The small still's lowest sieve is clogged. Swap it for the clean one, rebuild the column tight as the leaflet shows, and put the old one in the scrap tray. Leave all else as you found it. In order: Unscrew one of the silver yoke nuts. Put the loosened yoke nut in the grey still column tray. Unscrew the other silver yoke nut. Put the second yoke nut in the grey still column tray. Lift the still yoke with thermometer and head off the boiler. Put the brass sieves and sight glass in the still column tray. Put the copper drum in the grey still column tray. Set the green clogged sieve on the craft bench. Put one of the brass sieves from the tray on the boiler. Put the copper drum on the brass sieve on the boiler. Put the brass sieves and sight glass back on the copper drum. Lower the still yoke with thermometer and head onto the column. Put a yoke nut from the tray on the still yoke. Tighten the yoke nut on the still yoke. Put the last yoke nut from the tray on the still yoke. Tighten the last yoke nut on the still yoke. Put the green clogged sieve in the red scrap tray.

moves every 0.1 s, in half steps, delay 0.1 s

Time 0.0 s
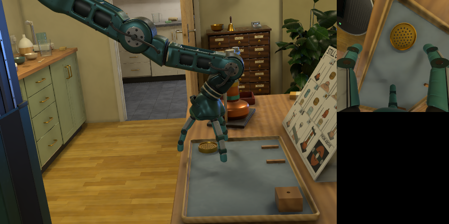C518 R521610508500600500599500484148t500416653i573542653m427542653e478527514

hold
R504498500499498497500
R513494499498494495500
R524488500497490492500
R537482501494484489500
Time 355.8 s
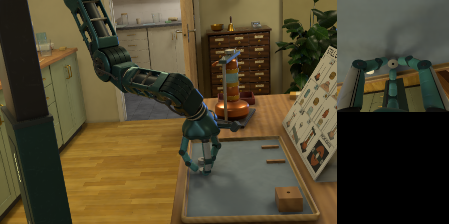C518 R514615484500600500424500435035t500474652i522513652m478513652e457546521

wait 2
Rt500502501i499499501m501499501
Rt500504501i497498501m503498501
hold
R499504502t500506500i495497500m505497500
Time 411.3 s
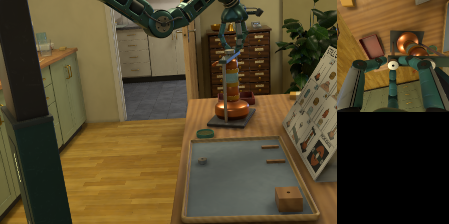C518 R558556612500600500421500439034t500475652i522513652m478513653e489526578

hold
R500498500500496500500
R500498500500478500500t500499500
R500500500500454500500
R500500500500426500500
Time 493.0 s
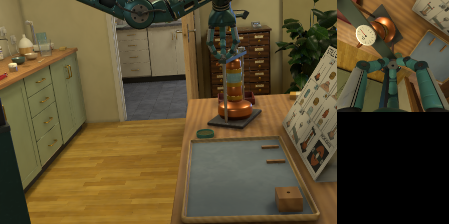C518 R542555575500600500468500405020t500482652i516509652m485509652e475517548

R500502500501572498500
R500502500501574498500
R501500498500572500500
R501500498497564501500
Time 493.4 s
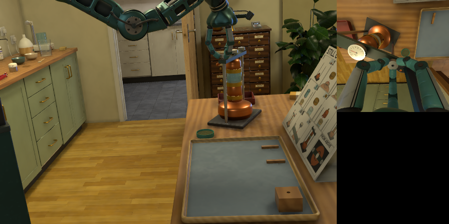C518 R542555575500600501429501429020t500482652i516509652m485509652e470523550

R501500498498550499500
R501500498500530500500
R501500498500512500500
hold
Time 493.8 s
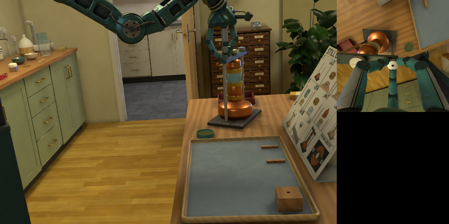C518 R542555575500600500414500449020t500482652i516509652m485509652e469525552

hold
Rt500508496i490494495m511493494
Rt500502499i497498499m503498499
Rt500499500i501500500m499500500
Rt500499500i501501500m499501500
Rt500498500i502501500m499501500
R500500500t500498500i502501500m499501500
Rt500495500i504502500m495503500
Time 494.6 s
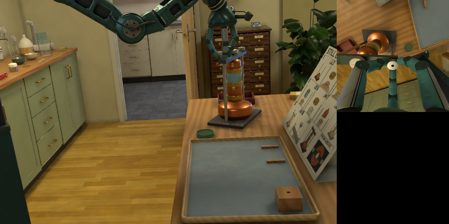C518 R542555575500600500414500449025t500479652i518510652m482510653e469525552

Rt500496500i504502500m495503499
hold
Rm499501500
hold
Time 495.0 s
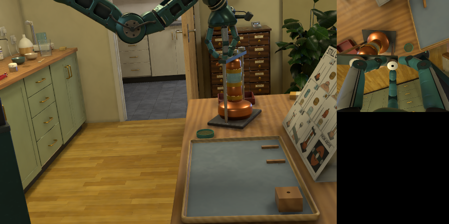C518 R542555575500600500414500449034t500475652i522513652m477513652e469525552

hold
R500500500500496500500
R498500499500476500500
R498500499500452500500
R500500500500424500500
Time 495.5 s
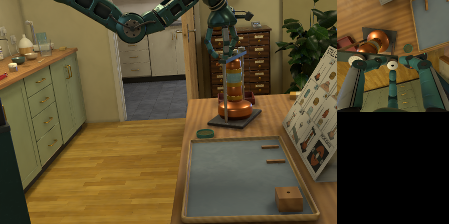C518 R542555575500600500424500435034t500475652i522513652m478513652e469524551

R500500500500404500500
R501500498500394500500
R503498499502392501500
R503498499502392501500
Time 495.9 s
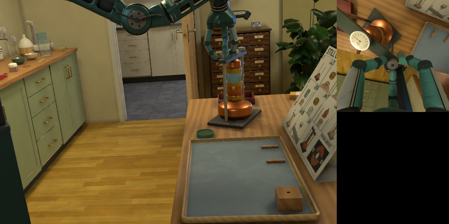C518 R542555574500600500496500400034t500475652i522513652m478513652e476515548

R502498501502398501500
R499500502500416500500
R499500502500438500500
R498500499500466500500
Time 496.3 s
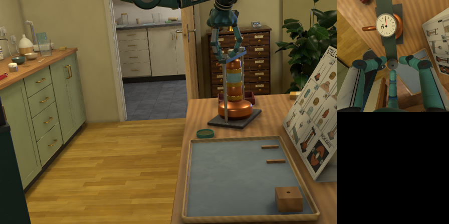C518 R542555575500600500546500411034t500475652i522513652m478513652e485496549

R498498499500488500500
R498502499500498500500
R500500500
Rt500502500i499499500m502499500
Rt500504500i496498500m504497500
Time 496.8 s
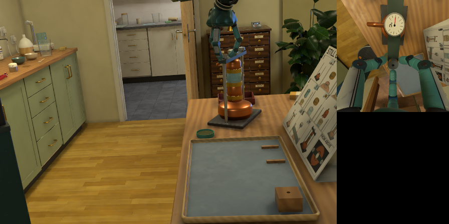C518 R542555574500600500551500414034t500475652i522513652m478513652e486493549

Rt500504500
Rt500504500i496498500m504497500
Rt500504500i496498500m505497500
Rt500504500i496498500
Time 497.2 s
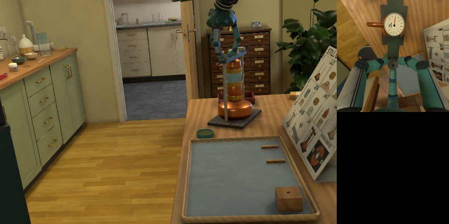C518 R542555574500600500551500414024t500480652i518510653m483510653e486493549

Rt500499500i501500500m505497500
R500500500500512500500t500502499i496498498m504498498
R502500501500528500500t500508497i490494495m509495495
R500502500500548500500t500511496i487492494m512493493
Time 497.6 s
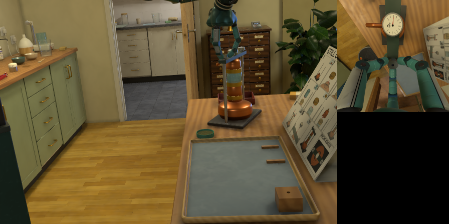C518 R542555574500600500543500410021t500480652i517510652m485509653e484498549

R500500500500564500500
R500500500500572500500t500510495m512493493
R500500500500574500500t500509496i489494495m511493494
R500500500500574500500
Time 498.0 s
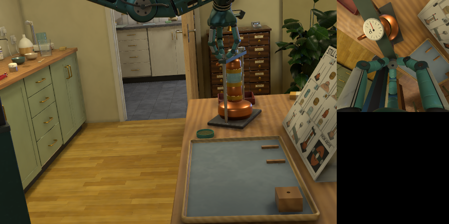C518 R542555575500600500489500401020t500481652i516509652m485509652e478513548

R500500500500572500500
R500502500500572500500
R501502498500572500500
R501502498500572500500
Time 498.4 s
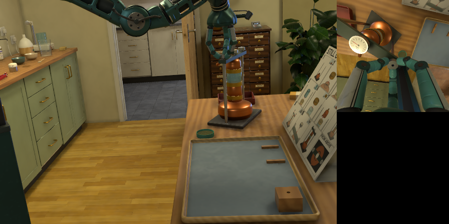C518 R542555575500600500446500416020t500481652i516509652m485509652e472521549

R501502498498570499500
R501500498498560499500i489493494m512493493
R501500498500544500500i490493495m511493494
R501500498500524500500t500510495i489493494m512493493
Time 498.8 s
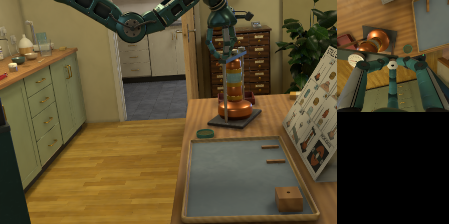C518 R542555575500600500416500445020t500481652i516509652m485509652e469525552

Rt500509496i490493495m511493494
R501500498500502500500i490493495m511493494
Rt500510496i488492494m513492493
Rt500511495i487491493m514491492
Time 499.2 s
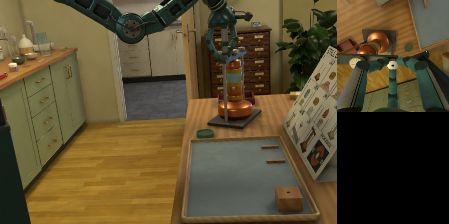C518 R542555575500600500414500449020t500481652i516509652m485509652e468525552

Rt500510496i489493494m512492493
Rt500504499i496497498m505497498
Rt500499500i501500500m499500500
Rt500499500i501501500m499501500
R501500498t500498500i502501500m499501500
Rt500498500i502501500m498501500
Rt500495500i504503500m495503500
Rm494503499
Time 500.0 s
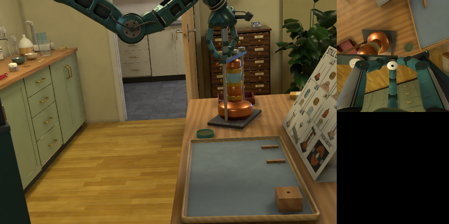C518 R542555574500600500414500449026t500478653i518511652m482511653e469525552

Ri503502500m496502500
hold
hold
hold
R500500500500498500500
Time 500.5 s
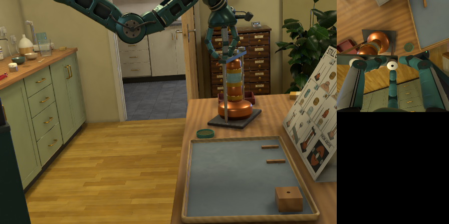C518 R542555575500600500414500449035t500474653i522513652m477513653e469525552

R500500500500480500500
R500500500500458500500
R500498500500428500500
R500498500500406500500
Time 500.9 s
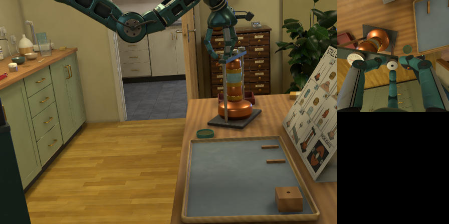C518 R542555575500600500432500426035t500474653i522513652m477513653e471523550

R501498498500394500500
R500500500500390500500
R500500500502392501500
R500500500502396501500
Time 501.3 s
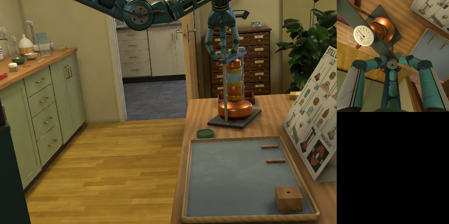C518 R542555574500600499502499400035t500474653i522513652m477513653e478511548

R502498501502414501500
R502498501500434500500
R499498502500460500500
R497500501500482500500
